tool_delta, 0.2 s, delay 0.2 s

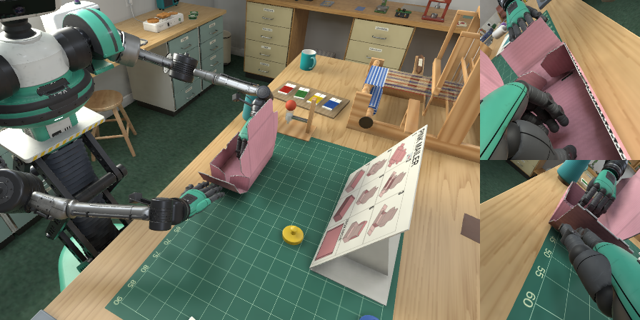R -110 715 605, 11 97 21, 43 -24 87, 27, tips 55 104 74, 27 143 97, 4 149 107, -18 145 97, -40 123 85. L 34 704 876, -6 99 -12, 42 13 90, 24, tips 15 -27 125, 21 -66 125, 4 -66 125, -12 -67 122, -28 -69 109. Base. Camera 1615, 2 64 77, 100 -3 0

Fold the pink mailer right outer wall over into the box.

R498499494501501500501t500500500i500500500m500504495r500500500l500500500 L500504514499499500501t500501500i499500500m500500500r500500500l500500500 B500500500
